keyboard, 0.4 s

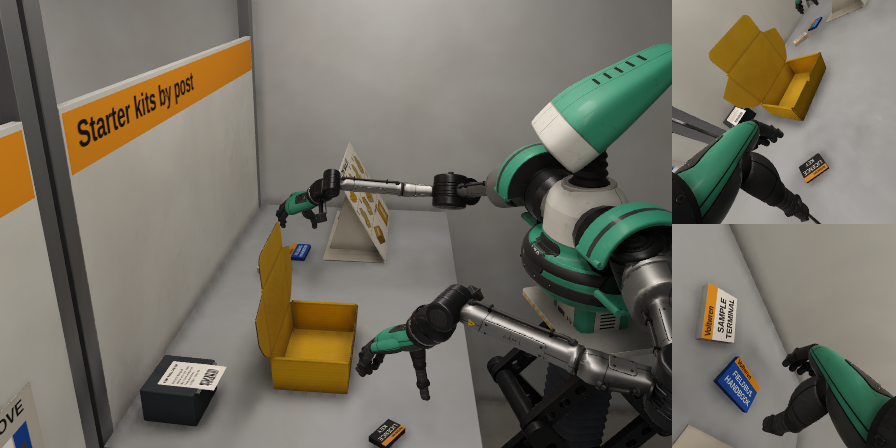R -111 704 1707, 3 83 55, -100 -3 9, 79, tips 15 0 125, 21 94 125, 4 95 125, -12 96 122, -28 97 106. L 113 665 891, 1 100 0, 72 -1 -69, 96, tips 15 12 123, 21 -106 124, 4 -106 125, -13 -107 122, -27 -102 103. Base. Camera 809, 0 38 92, 100 0 0

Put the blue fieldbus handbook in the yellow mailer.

R> a1 f1 w8 e2 j1 z3
